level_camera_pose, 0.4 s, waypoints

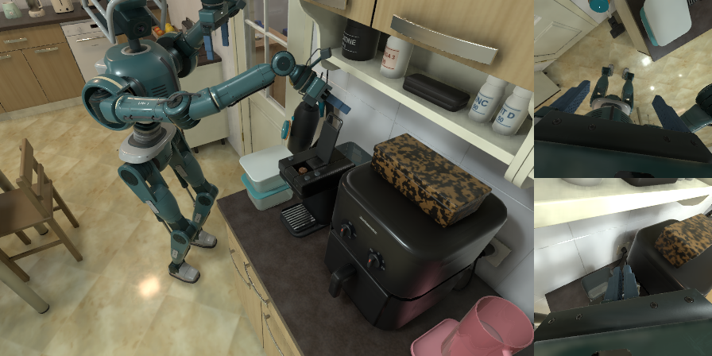R 208 439 753, 82 53 -21, 0 -37 -93, 5. L -162 369 1018, 0 100 0, -29 0 -96, 110. Camera 861, -1 68 73, 100 1 0
R552610438582553479500463407005 L459592504500600500471500404110

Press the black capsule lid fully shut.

R555615439582552478499463407008 L460592504
